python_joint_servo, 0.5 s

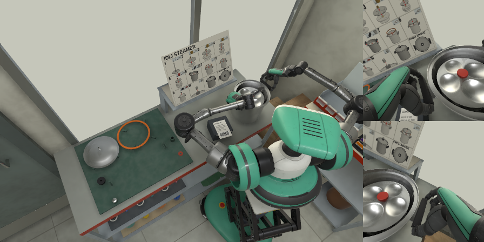R joints 97 62 -84 98 97 -55 19, 563 -188 179, -12 29 -95, 93 37 0, 52, tips 15 0 125, 15 88 125, 6 45 63, -10 42 56, -22 42 51. L joints 100 40 -85 127 55 -93 111, 463 42 181, 11 -24 -97, -93 -38 -1, 50, tips 15 -4 124, 15 -93 126, 7 -45 63, -10 -43 56, -22 -42 51. Torso joints 231. Base. Camera -251 521 1252, 53 -12 -84, -22 -98 0
right.servo_j([1.695, 1.084, -1.463, 1.717, 1.689, -0.962, 0.326])
right.gripper.move(0.052)
right.move_thumb(0.015, 0.000, 0.125)
right.move_index(0.015, 0.088, 0.125)
right.move_middle(0.006, 0.045, 0.063)
right.move_ring(-0.010, 0.042, 0.056)
right.move_little(-0.022, 0.042, 0.051)
left.servo_j([1.745, 0.700, -1.486, 2.210, 0.957, -1.627, 1.944])
left.gripper.move(0.050)
left.move_thumb(0.015, -0.004, 0.124)
left.move_index(0.015, -0.093, 0.126)
left.move_middle(0.007, -0.045, 0.063)
left.move_ring(-0.010, -0.043, 0.056)
left.move_little(-0.022, -0.042, 0.051)
torso.move(0.231)
base.move(0.000, 0.000, 0.000)

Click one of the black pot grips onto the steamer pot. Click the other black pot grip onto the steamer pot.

right.servo_j([1.674, 1.085, -1.466, 1.722, 1.691, -0.937, 0.327])
right.gripper.move(0.037)
right.move_thumb(0.016, 0.022, 0.125)
right.move_index(0.017, 0.066, 0.123)
right.move_little(-0.021, 0.041, 0.051)
left.servo_j([1.749, 0.667, -1.520, 2.188, 0.937, -1.624, 1.960])
left.gripper.move(0.034)
left.move_thumb(0.016, -0.028, 0.123)
left.move_index(0.016, -0.070, 0.126)
left.move_ring(-0.010, -0.042, 0.056)
torso.move(0.232)
base.move(0.000, 0.000, -0.001)
